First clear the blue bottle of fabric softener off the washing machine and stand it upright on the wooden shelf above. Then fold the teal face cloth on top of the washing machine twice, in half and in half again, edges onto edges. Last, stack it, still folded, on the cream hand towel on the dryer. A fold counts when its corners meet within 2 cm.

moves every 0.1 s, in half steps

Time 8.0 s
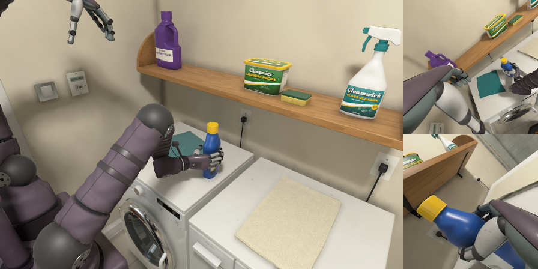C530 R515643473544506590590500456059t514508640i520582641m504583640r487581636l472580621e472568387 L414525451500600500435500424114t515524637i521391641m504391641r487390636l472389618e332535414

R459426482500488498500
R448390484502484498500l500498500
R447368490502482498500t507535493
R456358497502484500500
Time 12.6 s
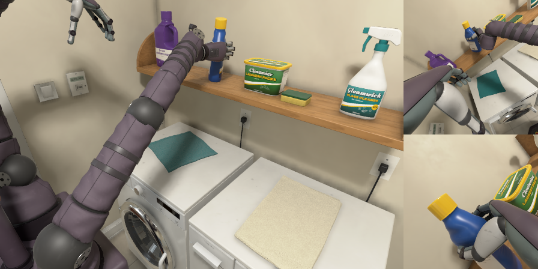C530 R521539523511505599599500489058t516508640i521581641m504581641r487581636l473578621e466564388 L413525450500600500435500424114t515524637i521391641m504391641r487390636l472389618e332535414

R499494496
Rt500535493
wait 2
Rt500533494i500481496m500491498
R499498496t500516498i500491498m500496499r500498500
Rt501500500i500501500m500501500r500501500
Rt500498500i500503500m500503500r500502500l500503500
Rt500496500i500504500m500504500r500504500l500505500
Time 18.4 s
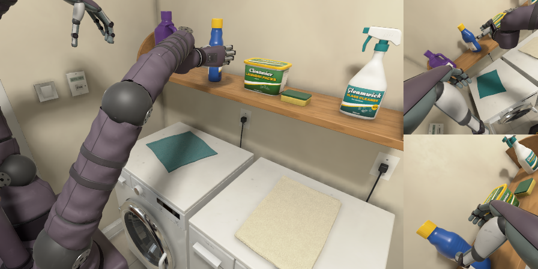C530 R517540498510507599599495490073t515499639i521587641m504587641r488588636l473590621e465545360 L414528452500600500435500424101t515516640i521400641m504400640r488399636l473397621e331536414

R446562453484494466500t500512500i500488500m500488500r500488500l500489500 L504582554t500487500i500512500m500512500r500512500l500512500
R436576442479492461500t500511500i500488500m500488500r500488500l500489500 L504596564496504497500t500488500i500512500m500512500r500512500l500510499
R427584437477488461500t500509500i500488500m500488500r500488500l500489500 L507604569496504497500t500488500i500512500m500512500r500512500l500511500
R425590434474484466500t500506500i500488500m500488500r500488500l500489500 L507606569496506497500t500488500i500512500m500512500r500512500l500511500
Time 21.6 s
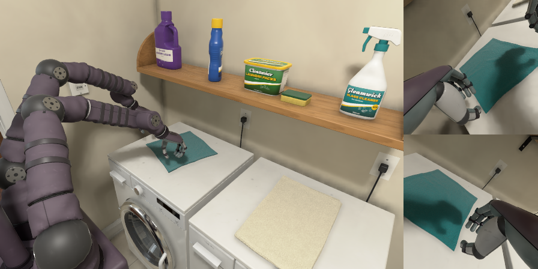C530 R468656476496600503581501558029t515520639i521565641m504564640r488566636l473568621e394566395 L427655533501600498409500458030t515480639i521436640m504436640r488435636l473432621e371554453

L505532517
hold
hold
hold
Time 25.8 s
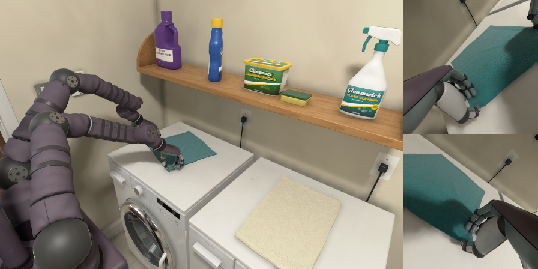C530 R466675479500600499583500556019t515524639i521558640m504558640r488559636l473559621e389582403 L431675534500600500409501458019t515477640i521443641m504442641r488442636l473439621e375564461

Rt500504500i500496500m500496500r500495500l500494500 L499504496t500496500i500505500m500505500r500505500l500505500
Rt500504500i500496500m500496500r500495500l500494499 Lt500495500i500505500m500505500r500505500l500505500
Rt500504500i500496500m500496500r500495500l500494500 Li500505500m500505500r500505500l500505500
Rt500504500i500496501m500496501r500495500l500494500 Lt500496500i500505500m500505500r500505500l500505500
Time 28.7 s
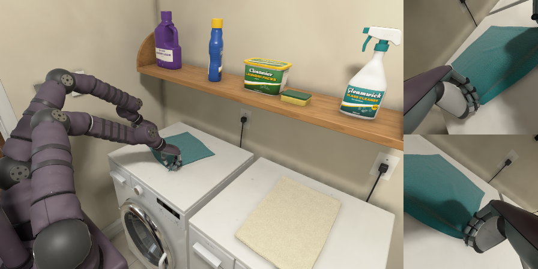C530 R466675480500600500583500556000t514535639i520548641m503546641r488542636l473545621e391579402 L431675534500600500409500458000t516468640i523455641m506456640r487457636l473455621e370565463

Re536464495
Re536466495
Re534470494
Re534472494
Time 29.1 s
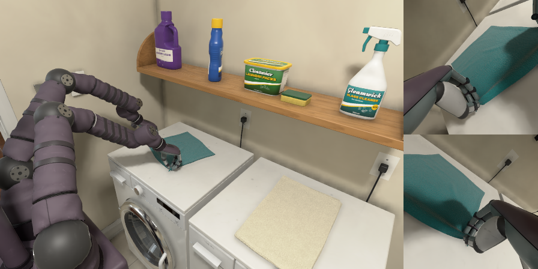C530 R466675480500600500583500556000t514535639i520548641m503546641r488542636l473545621e396573401 L431675534500600500409500458000t516468640i523455641m506456640r487457636l473455621e370565463

Re533474496
Re534474494
Re536474495
Re536476495
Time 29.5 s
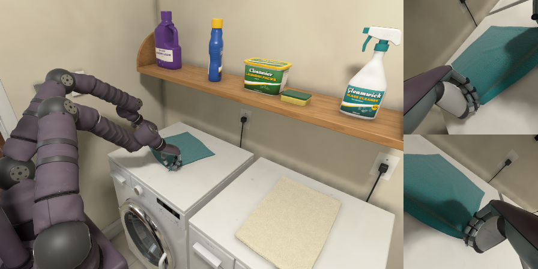C530 R466675480500600500583500556000t514535639i520548641m503546641r488542636l473545621e401569400 L431675534500600500409500458000t516468640i523455641m506456640r487457636l473455621e370565463

Re538476495
Re540478496
R501502494e540478494 L499502496
R494494489e527476489 L494494491
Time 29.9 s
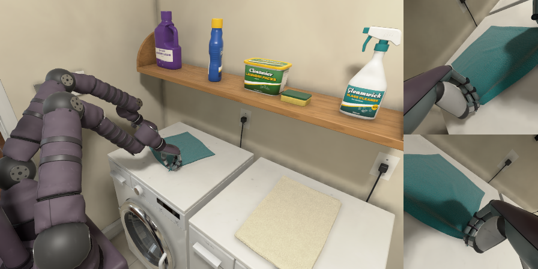C530 R466675479500600499583500556000t514535639i520548641m503546641r488542636l473545621e407564398 L431675534500600500409500458000t516468640i523455641m506456640r487457636l473455621e370565463

R488482479500502500500 L489484484
R472468466500504500500 L479470473500502500500
R458454453502506500500 L470458464500504500500i494522488
R445452438500508500500 L461452451500508500500
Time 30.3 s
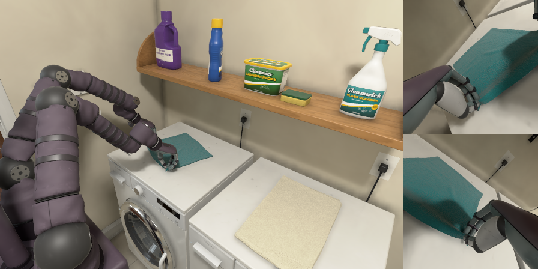C530 R461671475500600500584500555000t514535639i520548641m503546641r488542636l473545621e405560394 L428671530500600500409500459000t516467640i523455642m506456640r487457636l473455621e367561461

R435458426500510502500 L453458438500510500500
R427468416500512502500 L448464431500512500500
R423472413500514502500 L445468426500514500500
R422474411500514500500 L444470424500516500500
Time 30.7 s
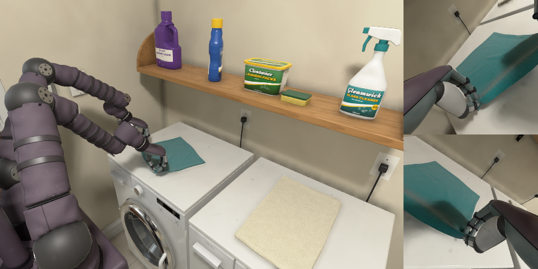C530 R450665463500600500587500549000t514535639i520548641m503546641r488542636l473545621e397553383 L420666520500600500406500465000t516467640i523455642m506456640r487457636l473455621e358554455

R421474413500514500500 L442474423500514500500
R426476418498514500500t505536483e466470422 L447476426500514500500
R435480426498512500500e487468430 L452478433500512502500
R450484441e505470446 L463482448498510502500
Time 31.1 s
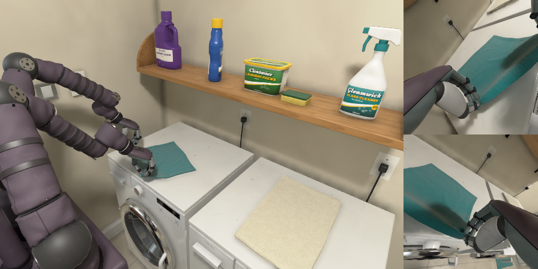C530 R439662451500600500590500543000t514535639i520548641m503546641r488542636l473545621e390549371 L411662509500600501404500472000t516467640i523455642m506456640r487457636l473455621e349548448

R465490459498506500500e509476463 L475486462
R480494476 L486492479498504500500
R490496488 L492496488
hold
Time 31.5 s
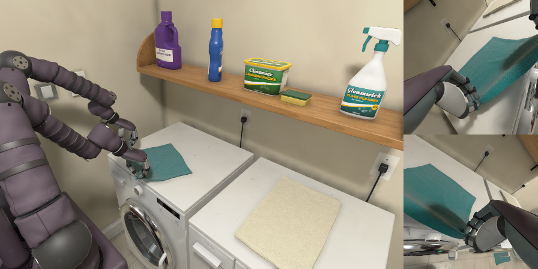C530 R435661447500600500591500541000t514535639i520548641m503546641r488542636l473545621e391546366 L409661506500600500403500474000t516467640i523455642m505456640r487457636l473455621e346546445

hold
hold
hold
R515488505 L515486505500498500500
R532474512 L532472512502496500500
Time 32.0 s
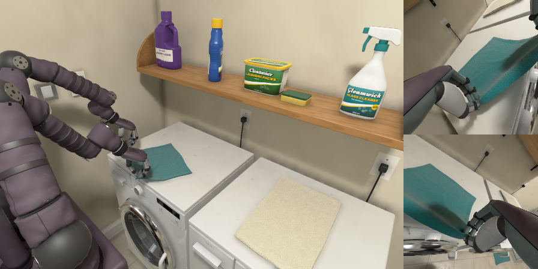C530 R437660448500600499591500541000t514535639i520548641m503546641r488542636l473545621e392545366 L410660507500600499404500474000t516467640i523455642m505456640r487457636l473455621e347546444

R560458526 L558454526502494500500
R582448537502498502500 L581446534502490502500
R603454545 L597452544500488502500
R612468551502496500500 L611470548500486500500
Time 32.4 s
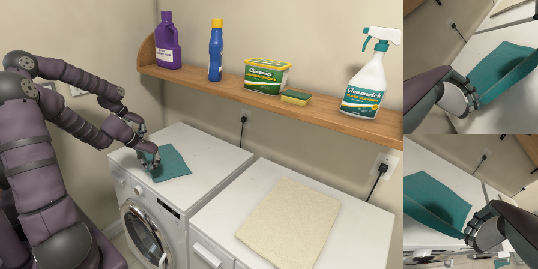C530 R448653453499600500591501542000t514535639i520548641m503546641r488542636l473545621e400543368 L422653512500600499405499469000t516467640i523455642m506456640r487457636l473455621e353546445

R616496552 L614496551502484500500
R614520553500496498500 L612522553502484500500
R610544550 L608542550502486500500
R603558547 L601556544502486498500
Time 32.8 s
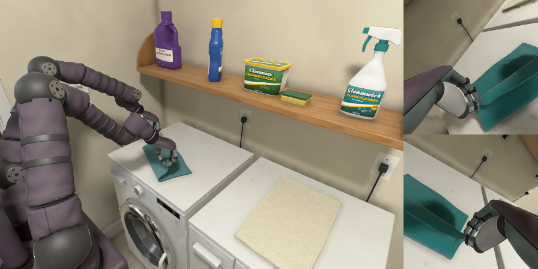C530 R466656462500600499590501543000t514536639i520548641m503546641r488542636l473545621e409546379 L439657521499600499408499461000t516467640i523455642m506456640r487457636l473455621e367551450

R588564538502498500500 L584562537
R571564530 L569562530502490498500
R557562523502498500500 L555560523
R545558519502498498500 L545556519502494500500
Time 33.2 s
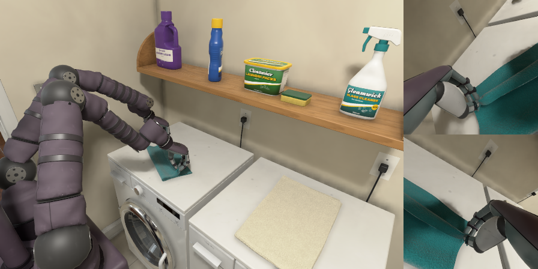C530 R477666467499600500590501544000t514535639i520548641m503546641r488542636l473545621e413554390 L450666526500600499410499457000t516467640i523455642m506456640r487457636l473455621e378560456

R534548513 L534546513502496500500
R522534511 L525532509502496500500
R513520505 L513518505
hold
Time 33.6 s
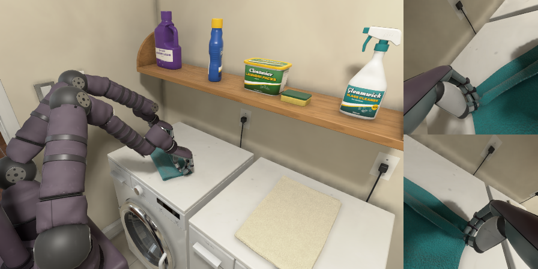C530 R481672469500600500589500545000t514535639i520548641m503546641r488542636l473545621e413560396 L454672527499600500411499455000t516467640i523455642m506456640r487457636l473455621e384565458

hold
hold
hold
Rt505531486i499482491m501491495r500502500l499502500 Lt503466485i495518490m499508495r500498500l500498500
R502498498t503513495i501496496m501503498r499510500l500506500 L502498498t501485494i497503496m499496499r499490500l499490501
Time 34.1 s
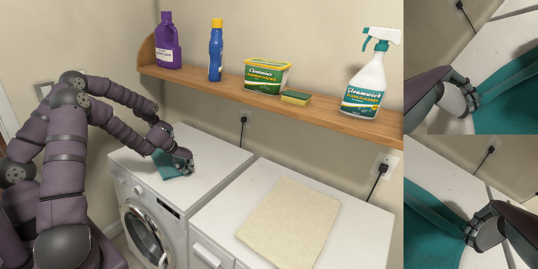C530 R481672469500600500589500545000t514535639i520548641m503546641r488543636l473545621e413560397 L454672528499600500411499455000t516467640i523455642m505456640r487457636l473455621e384565458

Rt501490499i501512499m501513499r499521500l500518501 Lt499507499i498484500m499487499r499480501l499478501
R504498499t500482500i500518499m501519499r500518500l499520500 L504496499t500516499i499482499m500481500r499478501l500482500
R504498499t500478501i499517500m500518500r501510499l500515499 Lt500520500i499481499m500482500r501486500l501490499
R504498499t500487501i500510501m500510501r501507500l500507499 L504496499t500513501i500490500r501493499l501493499
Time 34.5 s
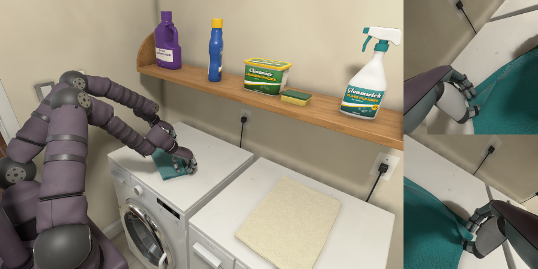C530 R482672470500600500589500545029t515520639i521565640m504565640r487562636l472565621e414560397 L454672528499600500411500455027t515479639i521437640m504437640r487435637l472435621e384565458

R506498499t500497500i500502500m500502500r500505500l501505500 L504498499t500504500i500496500m500496500r501498499
Rt500501500i500499500m500499500 L506498499i500501500
R504498499l500502500 L504498499t500499500i500501500
hold
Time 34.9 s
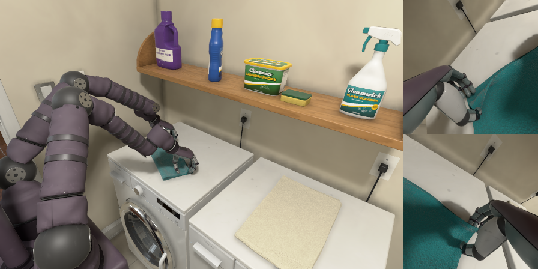C530 R483672470500600500589500545035t515517639i521567640m504567640r487567636l473570621e414560397 L455672528499600500411499455035t515483639i521433640m504433640r488433636l473430621e385566458

hold
R500498498
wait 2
R511496504 L511496504
R526494511e538500505 L526494511
R547490521 L547490521
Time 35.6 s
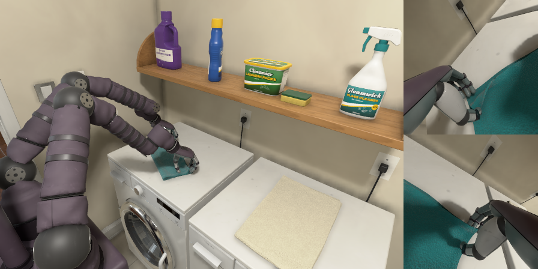C530 R484672471500600500589500545035t515517639i521567640m504567640r487567636l472569621e416560397 L456672529499600500411500455035t515483639i521433641m504433640r488433636l473430621e386567458

R558482528 L558480528
R551450522 L551450522
R534420515 L536418515
R517410505 L517410505
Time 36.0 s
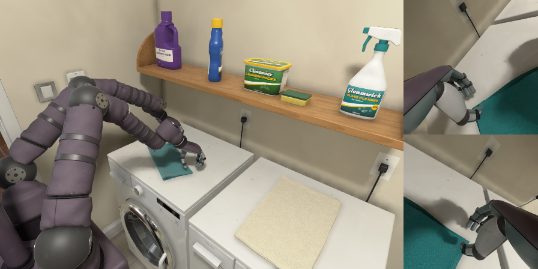C530 R492665475500600500589500545035t515517639i521567640m504567640r487567636l472569621e428556394 L465664533499600500411499455035t515483639i521433641m504433640r488433636l473430621e391568457

R506424499 L504422501
R502452498 L500452498
L500474498
hold
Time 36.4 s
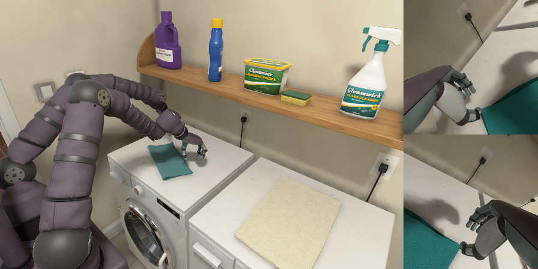C530 R493657475500600500589500545035t515517639i521567640m504567640r487567636l472569621e430554391 L465657533499600500411499455035t515483639i521433641m504433640r488433636l473430621e390567456

hold
R498496498
hold
R498498498500498500500i500501500r500498500l500498500 L496498497m500499500r500502500l500502500
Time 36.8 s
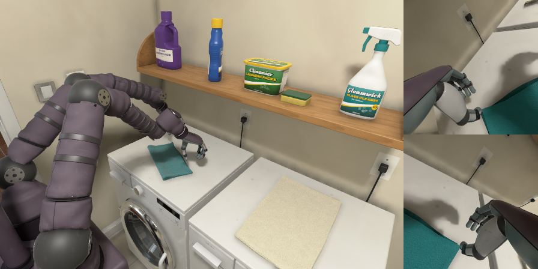C530 R493657475500600500589500545035t515517639i521567640m504567640r487567636l472569621e430554391 L465656533499600500411499455035t515483639i521433641m504433640r488433636l473430621e390566456

R491498504500492500500t501507499i500497500m500499500 L491494496500498500500t500494499i500503499m500501500
R483498513500484500500t500502500i500498500m500498500 L478488496500496500500t500498500i500502500m500502500
R471498525500472500500t501509499i500496499 L464478495500492500500t500491499i500505499
R461496533502462500500t500499500i500501500m500501500 L450470494500490500500t500501501i500500501
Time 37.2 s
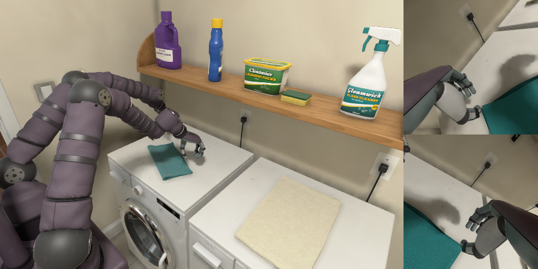C530 R490657478500600500585500553026t516523639i521564640m504565640r487565636l472568621e431553391 L462655533499600500412499453026t515477639i521437640m504435640r488435636l473432621e388565455

R455496540502456500500t500498500i500500501m500499500 L442464495500488498500t500494499i500503499m500501500
R451496543502452500500i500501501 L436464493500488500500t500504501i500498501
R450498545500450500500 L436464493500488500500i500499500
R450498545500450500500 L436464495500488500500
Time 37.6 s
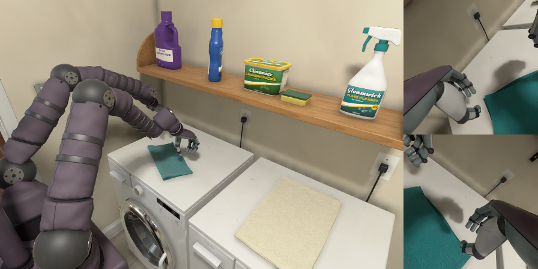C530 R482657485500600500568500573030t515520639i521565641m504565640r487565636l472568621e433553390 L452649533500600500415500447029t515479640i521436641m504436640r488435636l473432621e382558452

R450498545500450500500 L436462495500488500500t500502500
R450498545502450500500 L436462495500488500500
R450496545502450500500 L436462493500488500500
R450496545502450500500 L436464493500488500500
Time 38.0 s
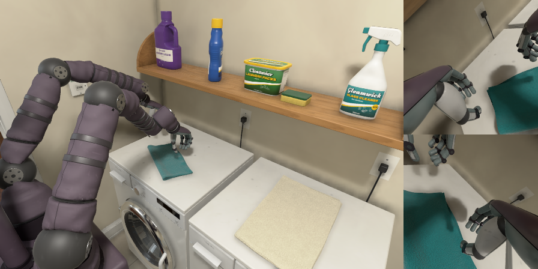C530 R475657492500600500547500588030t515520639i521565641m504564640r487565636l472568621e440554390 L442644532500600500419501442030t515481640i521436640m504436640r488435636l473432621e376552448

R450496545502452502500 L436464493500488500500
R450496545502452502500 L436464493500488502500
R452496546502452500500 L436462493500488502500
R452496546502450500500 L436462493500488502500
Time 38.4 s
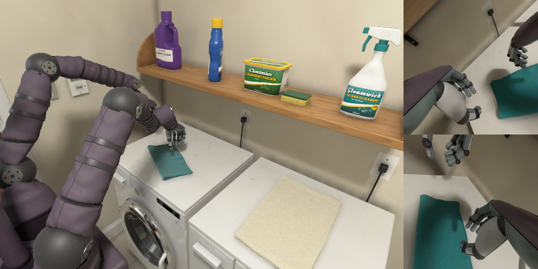C530 R467657500500600500522500598030t515520639i521565641m504564640r487565636l472568621e451558391 L432639532500600500423500437030t515481640i521436640m504436640r488435636l473432621e370547444

R453496544502450500500 L436462495500488500500
R451496543500450500500 L434462493500488500500
R451496543500450500500 L436462493500488500500
R450496545500450502500 L434464493500488500500
